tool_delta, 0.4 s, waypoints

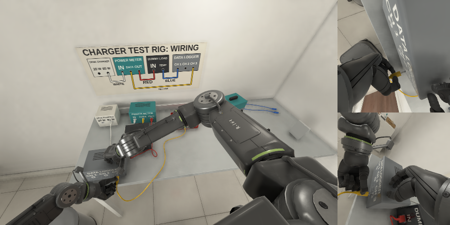R -239 558 278, -9 100 3, -95 -9 28, 15, tips 12 26 104, 20 53 105, 5 54 105, -8 34 55, -18 32 50. L -225 630 227, 83 22 52, 19 -98 10, 2, tips 14 -28 90, 15 -47 92, 5 -38 53, -9 -36 47, -18 -35 42. Base. Head -23 43. Camera 666, 0 68 73, 100 0 0

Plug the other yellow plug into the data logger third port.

R500499510500500500511t505489503i500500500m500500500r499500500l500500500 L505500502500501500498t501494497i501506497r500500500l501501501 B500500500 E500500
